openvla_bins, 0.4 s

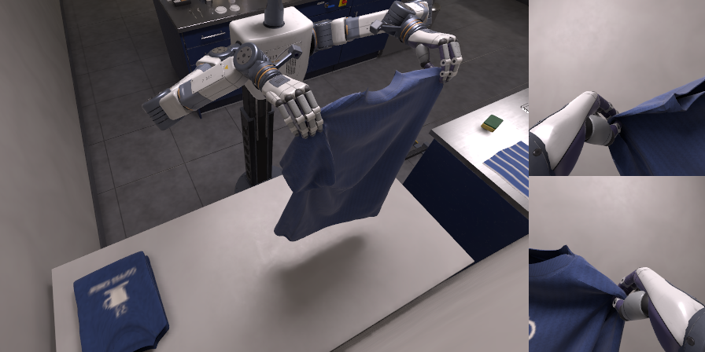R 105 -104 611, 49 85 17, 24 6 -97, 0, tips 16 51 119, 20 60 125, 3 57 125, -12 52 122, -27 55 109. L 434 -243 710, 20 97 9, -37 -1 93, 0, tips 14 -49 120, 19 -59 126, 4 -59 125, -12 -52 122, -27 -54 109. Base. Camera 1183, 0 -59 -81

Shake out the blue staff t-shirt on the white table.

128 128 128 128 128 128 0 128 128 128 128 128 128 128 128 128 128 128 128 128 128 128 128 128 128 128 128 128 0 128 128 128 128 128 128 128 128 128 128 128 128 128 128 128 128 128 128
